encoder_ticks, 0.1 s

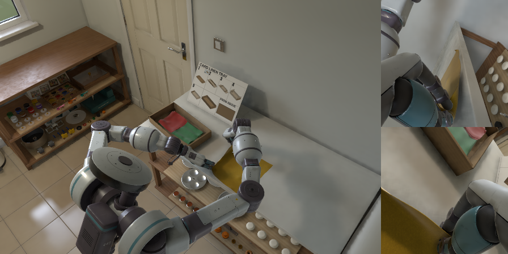R joints 117 18 -82 67 90 -65 -53, 918 43 832, 29 -19 -94, -3 98 -21, 0, tips 19 46 154, 30 62 155, 6 65 154. L joints 97 58 -76 124 58 -25 -21, 686 48 832, 58 -25 -77, -3 94 -34, 2, tips 21 -47 153, 30 -70 155, 6 -70 154. Torso joints 308. Base. Camera -128 -746 2293, 47 53 -71, 71 -70 -6
3384,2258,1114,2808,3076,1314,1445,0,19,46,154,30,62,155,6,65,154,3151,2711,1182,3460,2711,1766,1811,2,21,-47,153,30,-70,155,6,-70,154,308,0,0,2048

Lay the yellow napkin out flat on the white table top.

3383,2252,1114,2805,3074,1314,1447,0,23,49,152,30,72,153,6,69,154,3153,2718,1179,3461,2720,1771,1803,9,21,-42,153,30,-74,155,6,-74,154,308,0,0,2048
